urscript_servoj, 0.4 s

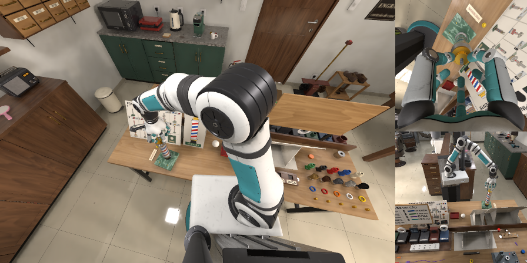R joints -52 22 105 0 52 82, 376 411 314, 0 0 -100, 86 -50 0, 50, tips 0 -33 146, 31 -10 146, 19 27 146, -19 26 146, -32 -10 146. Torso joints 804. Base. Camera 11 193 936, 54 2 -84, 3 -100 0
servoj([-0.9114, 0.3896, 1.8371, 0.0048, 0.9102, 1.4356])
rq_move(174)
set_thumb([0.000, -0.033, 0.146])
set_index([0.031, -0.010, 0.146])
set_middle([0.019, 0.027, 0.146])
set_ring([-0.019, 0.026, 0.146])
set_little([-0.032, -0.010, 0.146])
set_torso([0.804])
set_base([0.000, 0.000, 0.0000])

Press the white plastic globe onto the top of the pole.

servoj([-0.7713, 0.2848, 1.9764, -0.0017, 0.8774, 1.2793])
rq_move(166)
set_thumb([0.000, -0.036, 0.146])
set_index([0.034, -0.011, 0.146])
set_middle([0.021, 0.029, 0.146])
set_ring([-0.020, 0.028, 0.146])
set_little([-0.034, -0.011, 0.146])
set_base([0.000, 0.000, 0.0002])
